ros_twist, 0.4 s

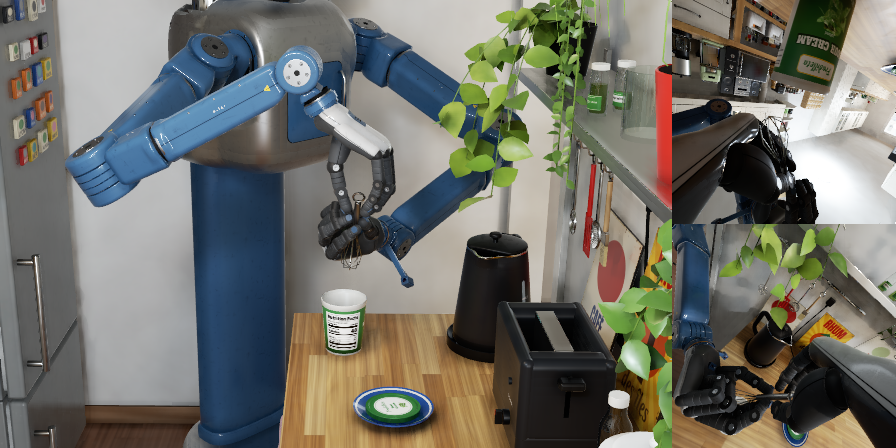R 657 -354 310, -4 -7 -100, 74 67 -7, 16, tips 21 48 176, 30 85 178, 6 84 178, -17 85 173, -39 87 155. L 644 -341 263, 65 -46 60, 47 87 16, 0, tips 22 -55 176, 33 -73 177, 9 -80 178, -14 -61 79, -31 -59 72. Camera 1887 -1636 850, -67 67 -31, 70 71 1

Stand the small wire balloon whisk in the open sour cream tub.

right_twist: {linear: {x: 0.000, y: 0.000, z: 0.000}, angular: {x: 0.00, y: 0.00, z: 0.00}}
right_gripper: {position: 0.002}
right_thumb: {thumb_x: -0.001, thumb_y: 0.013, thumb_z: 0.000}
right_index: {index_x: 0.000, index_y: -0.018, index_z: 0.000}
right_middle: {middle_x: 0.000, middle_y: -0.015, middle_z: 0.000}
right_ring: {ring_x: 0.000, ring_y: -0.015, ring_z: 0.000}
right_little: {little_x: 0.000, little_y: -0.019, little_z: 0.000}
left_twist: {linear: {x: 0.000, y: 0.000, z: 0.000}, angular: {x: 0.00, y: 0.00, z: 0.00}}
left_gripper: {position: 0.000}
left_thumb: {thumb_x: 0.000, thumb_y: 0.000, thumb_z: 0.000}
left_index: {index_x: 0.000, index_y: 0.000, index_z: 0.000}
left_middle: {middle_x: 0.000, middle_y: 0.000, middle_z: 0.000}
left_ring: {ring_x: 0.000, ring_y: 0.000, ring_z: 0.000}
left_little: {little_x: 0.000, little_y: 0.000, little_z: 0.000}
